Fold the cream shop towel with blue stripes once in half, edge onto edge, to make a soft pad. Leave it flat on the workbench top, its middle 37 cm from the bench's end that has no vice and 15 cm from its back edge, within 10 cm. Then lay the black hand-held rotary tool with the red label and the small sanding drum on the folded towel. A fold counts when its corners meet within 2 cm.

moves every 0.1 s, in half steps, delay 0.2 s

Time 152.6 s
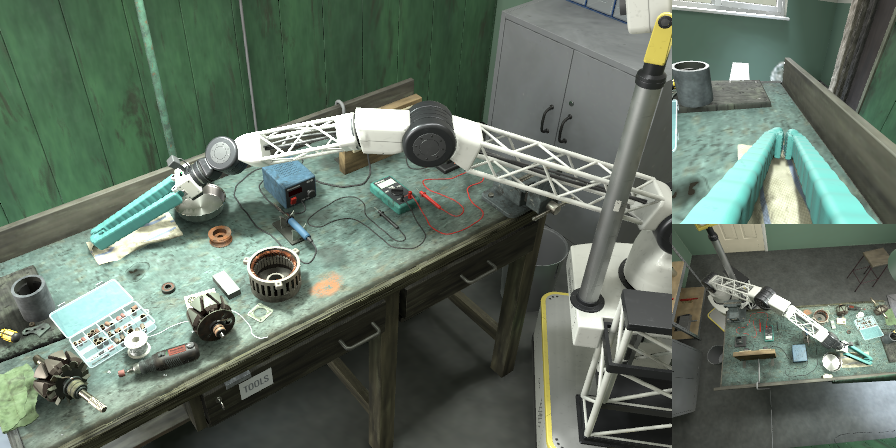C540 R336790597414547480478500597001e556720609

hold
hold
hold
hold
hold
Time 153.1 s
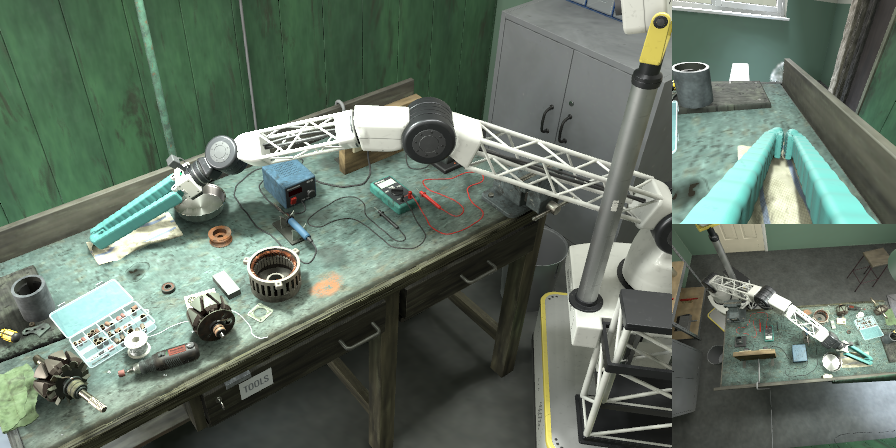C540 R336789597414547480478500597001e557717609

hold
hold
hold
hold
hold
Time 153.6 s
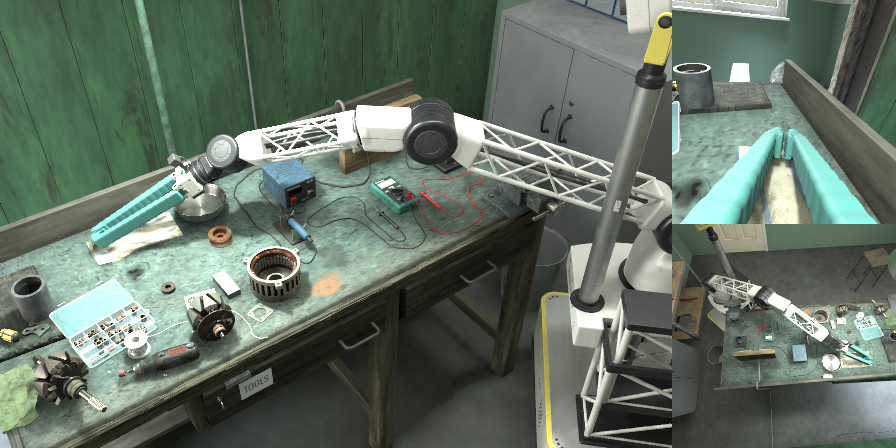C540 R337789597414547480478500597001e556720609

hold
hold
hold
hold
hold
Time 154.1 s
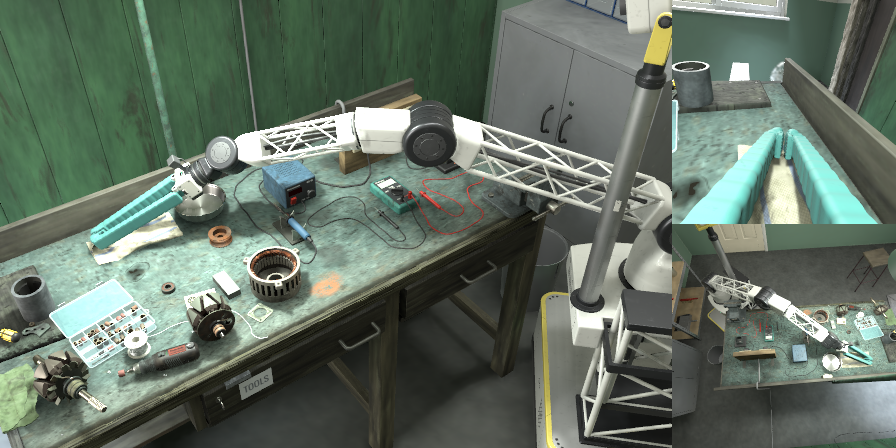C540 R336790597414547480478500597001e556720609

hold
hold
hold
hold
hold
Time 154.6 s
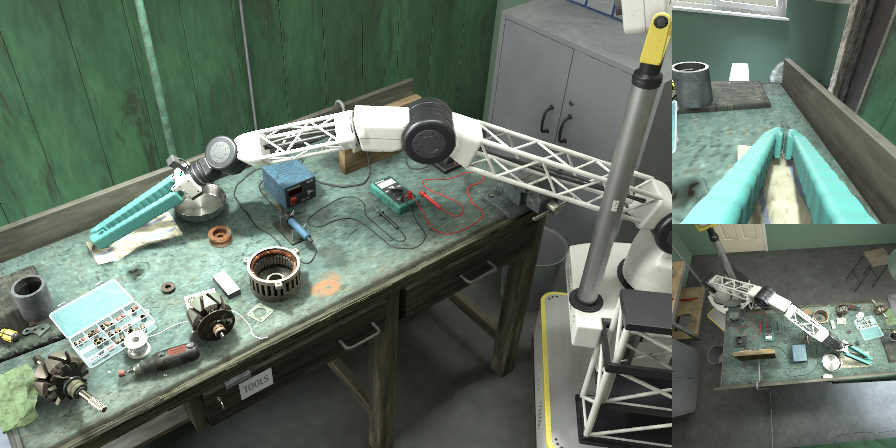C540 R336789597414547480478500597001e557718609

hold
hold
hold
hold
hold
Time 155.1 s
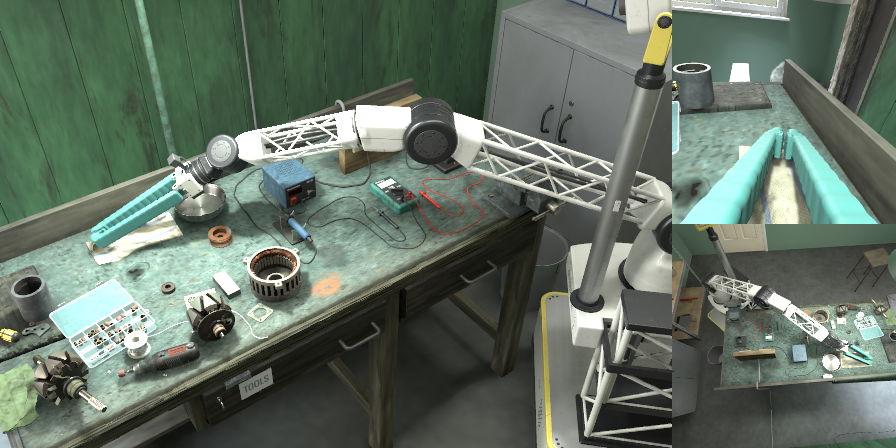C540 R337789597414547480478500597001e556719609

hold
hold
hold
hold
hold
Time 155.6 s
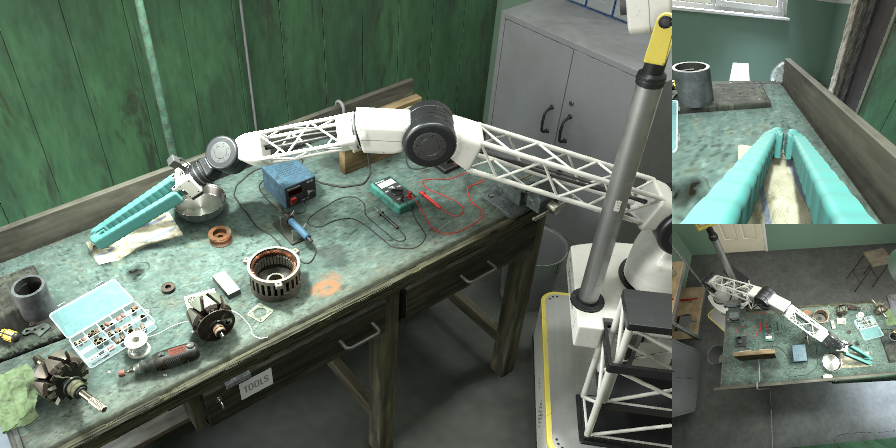C540 R336790597414547480478500597001e555720609

hold
hold
hold
hold
hold
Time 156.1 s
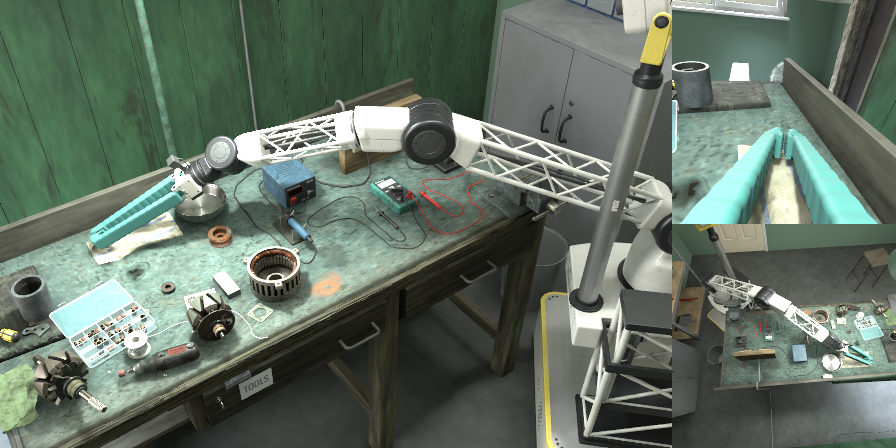C540 R336789597414547480478500597001e556718609

hold
hold
hold
hold
hold
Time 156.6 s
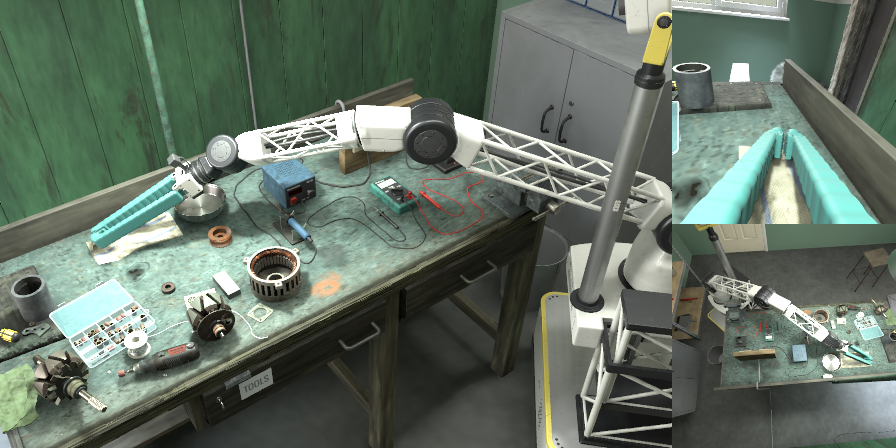C540 R337789597414547480478500597001e556719609

hold
hold
hold
hold
hold
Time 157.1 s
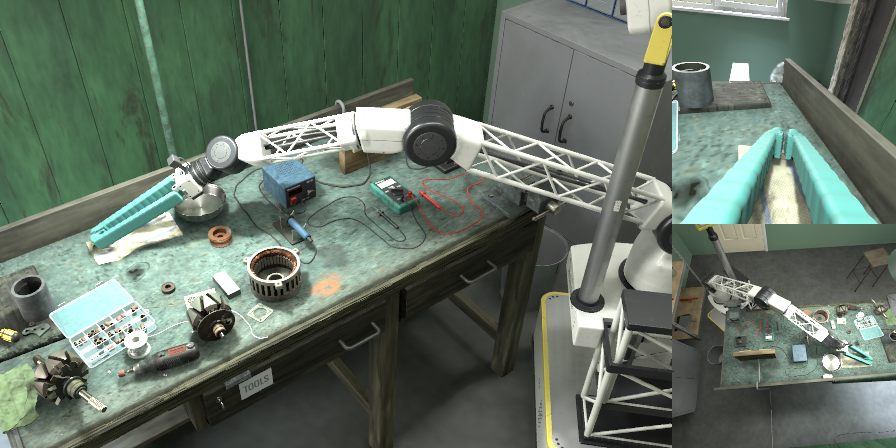C540 R336790597414547480478500597001e556720609

hold
hold
hold
hold
hold
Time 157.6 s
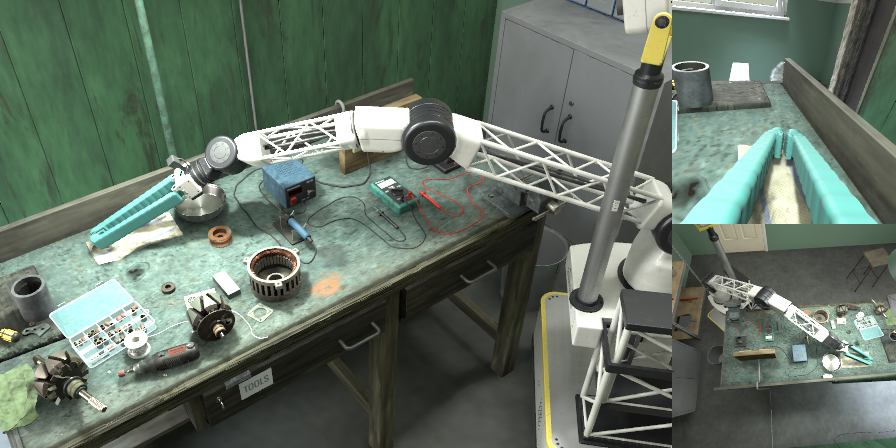C540 R336790597414547480478500597001e556718609

hold
hold
hold
hold
hold
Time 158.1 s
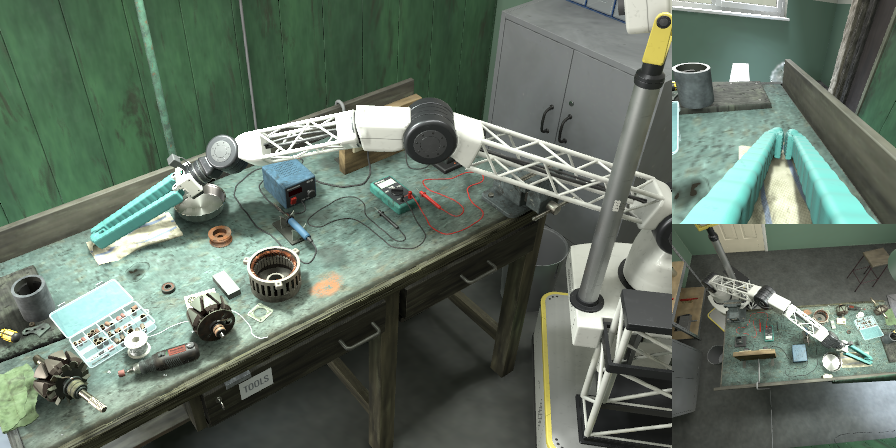C540 R337789597414547480478500597001e556719609

hold
hold
hold
hold
hold
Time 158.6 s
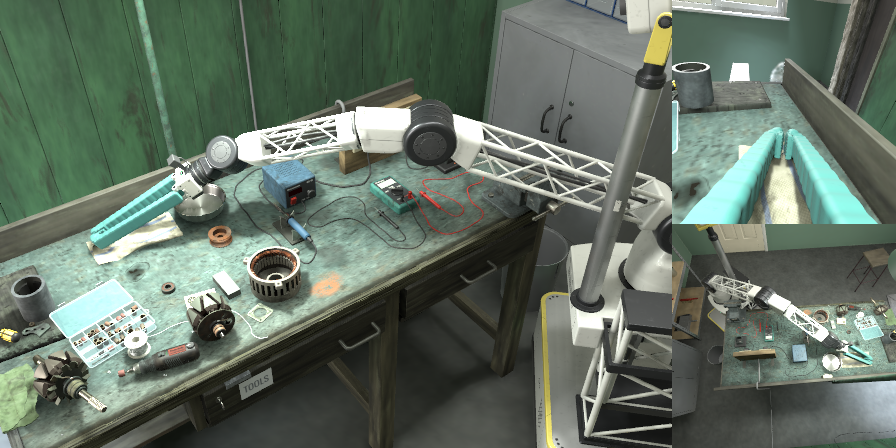C540 R336789597414547480478500597001e556720609

hold
hold
hold
hold
hold
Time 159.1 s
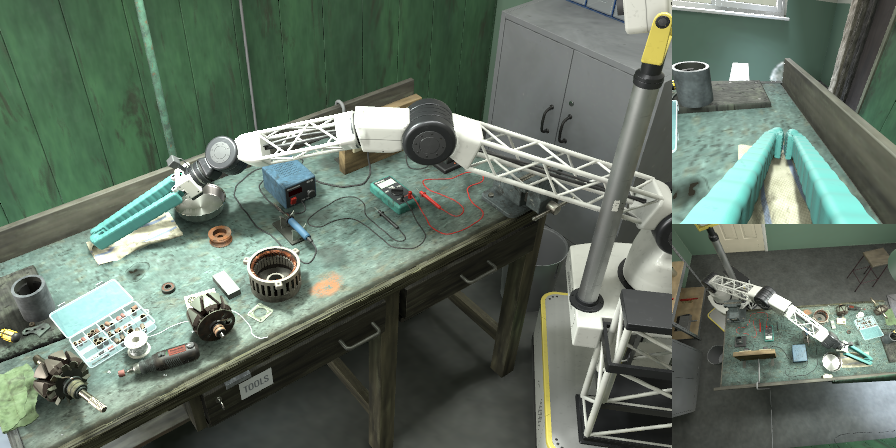C540 R336790597414547480478500597001e556719609

hold
hold
hold
hold
hold
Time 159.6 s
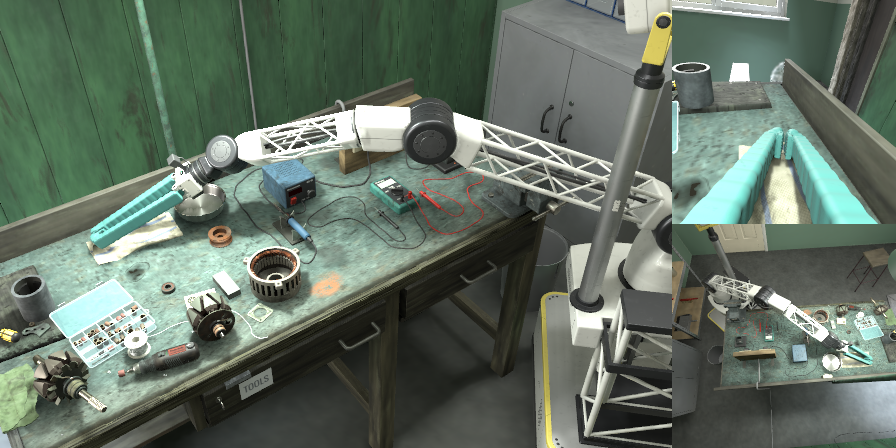C540 R336789597414547480478500597001e556719609

hold
hold
hold
hold
hold
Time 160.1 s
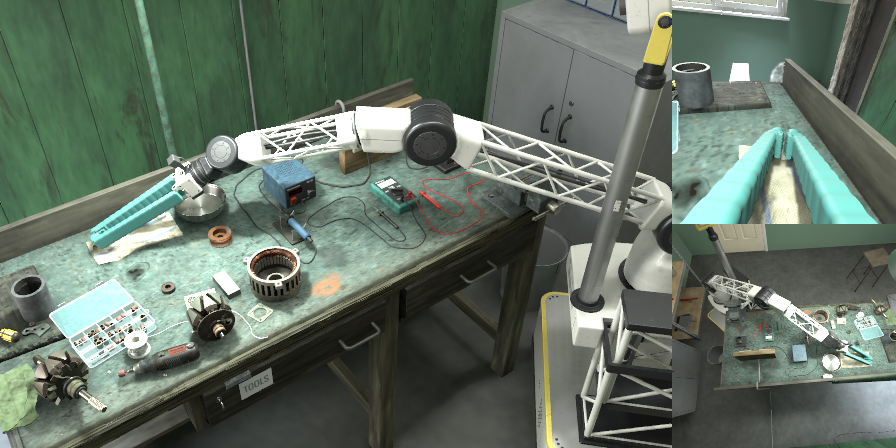C540 R336789597414547480478500597001e556720609

hold
hold
hold
hold
hold
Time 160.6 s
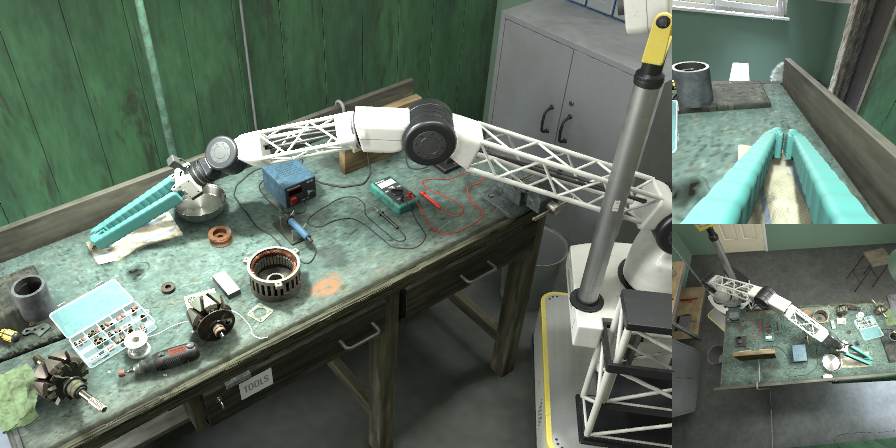C540 R336790597414547480478500597001e556719609

hold
hold
hold
hold
hold
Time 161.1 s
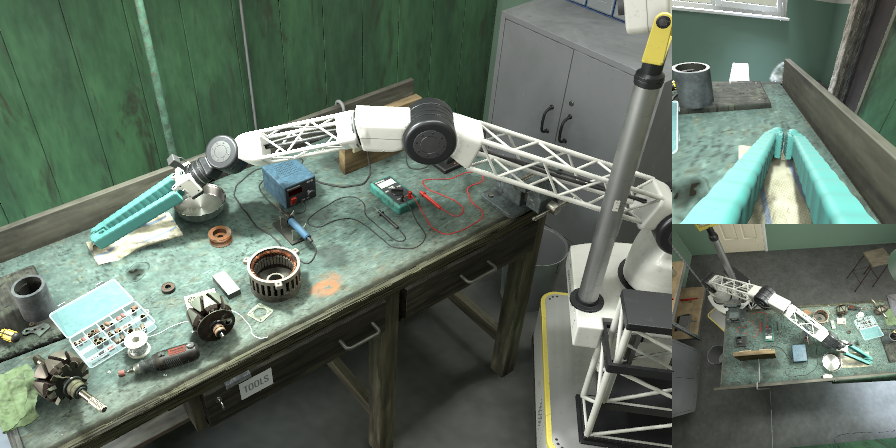C540 R336789597414547480478500597001e556719609

hold
hold
hold
hold
R504500499500500500511
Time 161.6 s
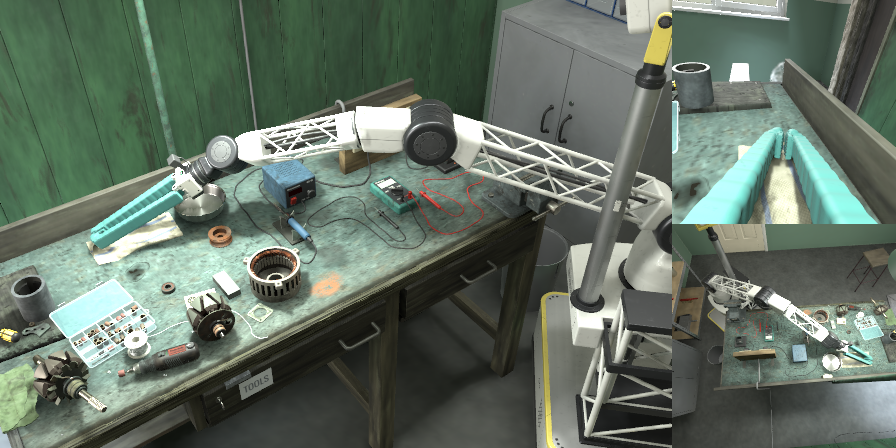C540 R336789597414547480478500597001e556720609

R504498499
hold
hold
hold
hold
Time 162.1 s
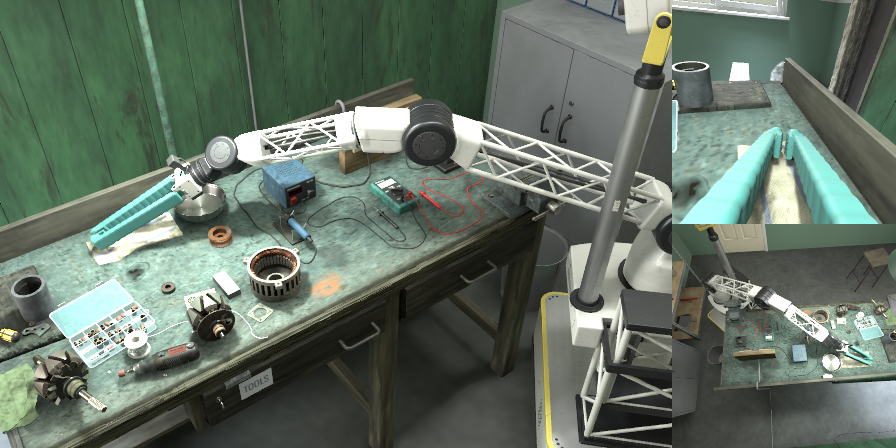C540 R336790597414547480478500597012e556719609

hold
R498500506501502502500
R492504512501504504500
R485506517498506508500
R480504519497508510500
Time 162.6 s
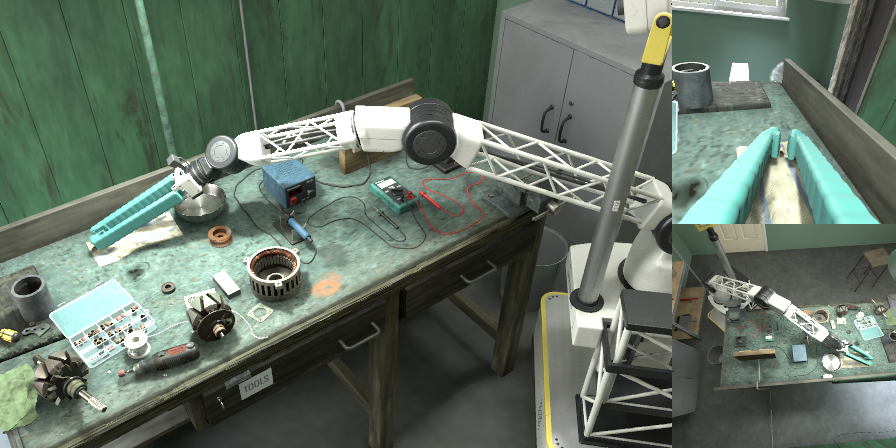C540 R335789598413546481479500598013e556720609

R479500517499510510500
R484490512499510510500
R506474500
R531462486499504504500
R549464472
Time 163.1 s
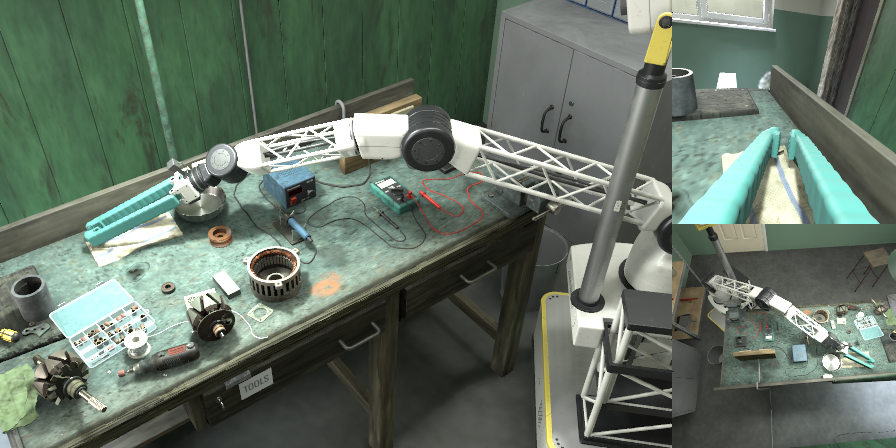C540 R331788601409540486485500599013e555721608

R560476465
R557490466
R539514478
R515538492
R489548503
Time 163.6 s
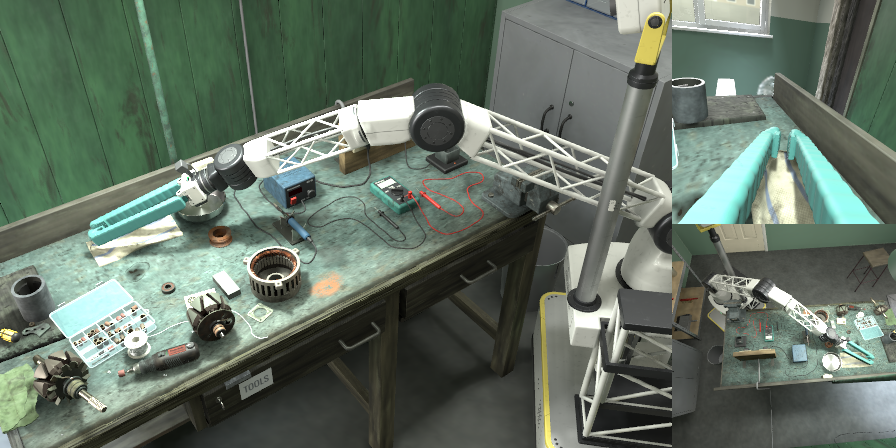C540 R340783594409539488487500599013e562704603

R464550509
R455544512
R460504510
R473494507
R482496505
